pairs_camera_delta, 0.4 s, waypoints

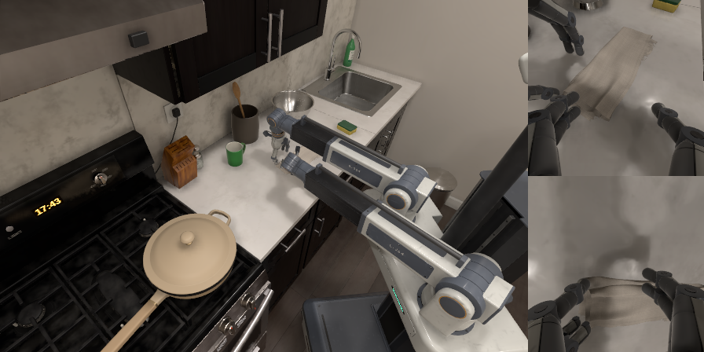R 80 -102 1422, 11 58 81, 51 -73 45, 72, tips 0 -45 146, 12 44 147, -12 44 147. L 152 -39 1349, 19 4 98, 95 23 -19, 100, tips 0 59 145, 12 -58 147, -12 -58 147. Camera 952, 2 -72 -69

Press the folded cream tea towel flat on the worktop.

R: position x=+3 y=+9 z=+7 rotation rx=+0.2 ry=+0.5 rz=+0.4 grip=+1 thumb thumb_x=+0 thumb_y=-1 thumb_z=+0 index index_x=+0 index_y=+0 index_z=+0 middle middle_x=+0 middle_y=+1 middle_z=+0 | L: position x=-2 y=+4 z=+16 rotation rx=+0.4 ry=-0.2 rz=+0.3 grip=+1 thumb thumb_x=+0 thumb_y=+0 thumb_z=+0 index index_x=+0 index_y=+0 index_z=+0 middle middle_x=+0 middle_y=+0 middle_z=+0
